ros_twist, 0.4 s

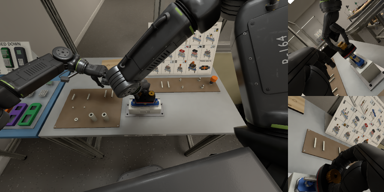R 431 -61 135, 0 0 -100, 76 -64 0, 17, tips 6 25 103, 21 54 105, 5 56 105, -8 36 47, -17 32 46. L 518 62 133, -15 -40 -90, 32 84 -43, 46, tips 12 1 103, 13 -79 103, 5 -36 62, -8 -33 55, -18 -32 50. Base. Head -13 53. Camera 126 -15 535, 58 -14 -80, -23 -97 0

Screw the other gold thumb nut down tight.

right_twist: {linear: {x: -0.002, y: 0.001, z: 0.000}, angular: {x: 0.00, y: 0.00, z: -0.17}}
right_gripper: {position: 0.003}
right_thumb: {thumb_x: 0.000, thumb_y: 0.000, thumb_z: 0.000}
right_index: {index_x: 0.000, index_y: 0.000, index_z: 0.000}
right_middle: {middle_x: 0.000, middle_y: 0.000, middle_z: 0.000}
right_ring: {ring_x: 0.000, ring_y: 0.000, ring_z: 0.000}
right_little: {little_x: 0.000, little_y: 0.000, little_z: 0.000}
left_twist: {linear: {x: 0.000, y: 0.001, z: 0.000}, angular: {x: 0.00, y: 0.00, z: 0.00}}
left_gripper: {position: 0.046}
left_thumb: {thumb_x: 0.000, thumb_y: 0.000, thumb_z: 0.000}
left_index: {index_x: 0.000, index_y: 0.000, index_z: 0.000}
left_middle: {middle_x: 0.000, middle_y: 0.000, middle_z: 0.000}
left_ring: {ring_x: 0.000, ring_y: 0.000, ring_z: 0.000}
left_little: {little_x: 0.000, little_y: 0.000, little_z: 0.000}
cmd_vel: {linear: {x: 0.000, y: 0.000}, angular: {z: 0.000}}
head: {pan: 0.00, tilt: 0.00}
